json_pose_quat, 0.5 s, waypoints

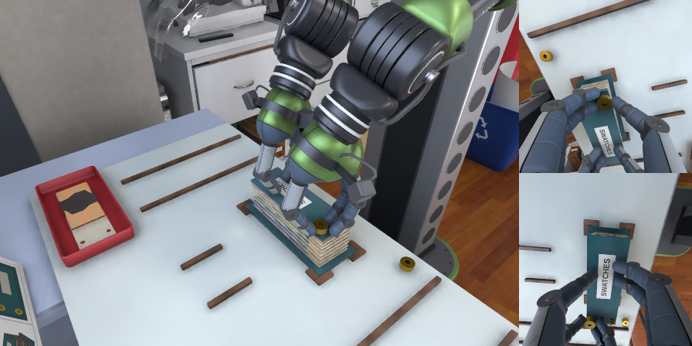R 462 117 94, 0 0 -100, -98 -18 0, 20, tips 0 -19 145, 12 18 146, -12 17 146. L 483 223 94, -2 1 -100, 94 -33 -2, 16, tips 0 16 146, 12 -16 147, -12 -18 147. Base. Camera 749 465 446, -46 -66 -60, -81 59 -3
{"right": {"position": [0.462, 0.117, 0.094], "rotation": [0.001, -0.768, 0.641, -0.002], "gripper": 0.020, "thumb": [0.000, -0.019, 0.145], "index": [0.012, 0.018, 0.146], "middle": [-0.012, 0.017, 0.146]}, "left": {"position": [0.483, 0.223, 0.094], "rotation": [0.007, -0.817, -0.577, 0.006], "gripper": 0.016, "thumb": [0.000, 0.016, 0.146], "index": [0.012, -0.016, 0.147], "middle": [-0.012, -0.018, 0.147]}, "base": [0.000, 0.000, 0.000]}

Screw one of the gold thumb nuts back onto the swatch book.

{"right": {"position": [0.462, 0.117, 0.092], "rotation": [0.001, -0.768, 0.641, -0.001], "thumb": [0.000, -0.019, 0.146], "middle": [-0.012, 0.017, 0.147]}, "left": {"position": [0.483, 0.222, 0.093], "gripper": 0.000, "thumb": [0.000, 0.005, 0.146], "index": [0.012, -0.007, 0.147], "middle": [-0.012, -0.007, 0.147]}}
